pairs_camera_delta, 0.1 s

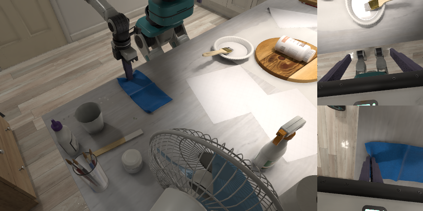R -134 -134 958, 5 64 77, 62 59 -52, 4. L 246 -530 995, 4 64 77, -79 49 -37, 128. Camera 658, -4 -64 -77

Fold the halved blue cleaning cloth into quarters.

R: position x=+3 y=-3 z=-11 rotation rx=+0.0 ry=-0.1 rz=+0.0 grip=-4 | L: position x=+0 y=+0 z=+0
